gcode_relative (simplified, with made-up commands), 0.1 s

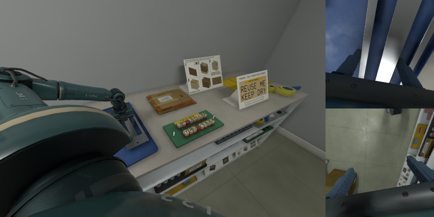R 306 -329 1148, 0 0 -100, 0 100 0, 110. L 260 529 888, 0 0 -100, 97 -26 0, 75. Base. Head 44 38. Camera 91 60 1369, 57 55 -61, 70 -72 0

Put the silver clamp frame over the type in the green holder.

T2 G91 G1 X0.0 Y0.0 Z2.0 A0.0 B0.0 C0.0 S62.1
